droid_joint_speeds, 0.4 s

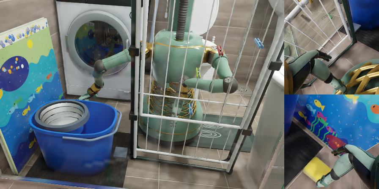R joints 49 64 -3 82 -21 54 68, 49 -545 108, 16 -2 -99, 1 -100 2, 81, tips 12 -10 103, 18 88 105, 3 90 105. L joints 77 14 68 133 46 86 -56, 221 0 232, -35 -6 -93, -94 8 35, 81, tips 13 10 103, 18 -89 104, 3 -89 105. Torso joints 92. Camera 1219 -108 895, -88 -5 -48, -9 99 5

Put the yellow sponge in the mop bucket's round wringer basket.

[-0.06, -0.01, 0.04, -0.03, 0.01, -0.01, 0.01, 0.00, 0.000, 0.000, 0.000, 0.000, 0.000, 0.000, 0.000, 0.000, 0.000, -0.01, 0.00, -0.01, -0.01, -0.01, -0.01, -0.01, 0.00, 0.000, 0.000, 0.000, 0.000, 0.000, 0.000, 0.000, 0.000, 0.000, 0.000]
